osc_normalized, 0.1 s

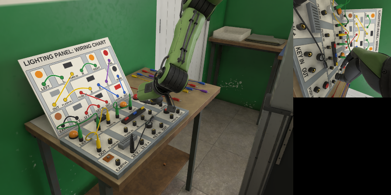R 34 -492 919, -70 -9 -71, 23 -97 -10, 11, tips 15 29 124, 15 65 125, 7 44 74, -10 41 66. Camera 693 -148 1332, -77 -44 -47, -50 87 1

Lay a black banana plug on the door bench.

[0.027, 0.004, -0.025, 0.021, -0.032, 0.018, 0.78, 0.000, 0.000, 0.000, 0.000, 0.000, 0.000, 0.000, 0.000, 0.000, 0.000, 0.000, 0.000]
